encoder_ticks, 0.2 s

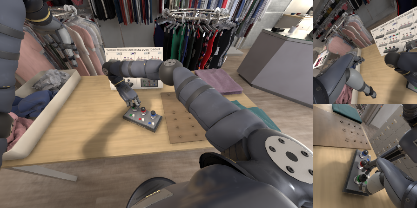R joints 91 8 -105 51 113 -115 -159, 548 -115 89, -1 0 -100, -92 -39 1, 34, tips 15 22 124, 24 71 126, 6 71 125, -10 40 66, -21 39 60. L joints 89 6 -41 79 39 -115 43, 609 47 377, 0 0 -100, -100 0 0, 96, tips 15 12 123, 21 -106 124, 4 -106 125, -13 -107 122, -28 -104 102. Torso joints 657. Base. Camera 120 -37 547, 59 -32 -74, -47 -88 0
3084,2136,855,2630,3331,745,235,34,15,22,124,24,71,126,6,71,125,-10,40,66,-21,39,60,3062,2120,1584,2944,2489,738,2535,96,15,12,123,21,-106,124,4,-106,125,-13,-107,122,-28,-104,102,657,0,0,2048

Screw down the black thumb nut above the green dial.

3085,2136,855,2630,3331,746,237,26,15,28,123,23,67,124,6,68,124,-10,40,65,-21,39,59,3062,2120,1584,2944,2489,738,2535,96,15,12,123,21,-106,124,4,-106,125,-13,-107,122,-28,-104,102,657,0,0,2048
